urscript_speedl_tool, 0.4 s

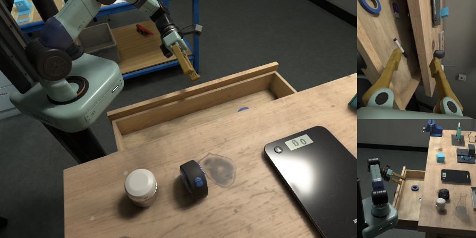R 7 428 512, 41 44 -80, -26 -78 -56, 68. Camera 1347, -5 78 62, 100 7 0

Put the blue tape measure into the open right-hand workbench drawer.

speedl(in_tool([0.017, 0.119, 0.103, 0.18, -0.54, 0.45]), a=5)
rq_move(83)
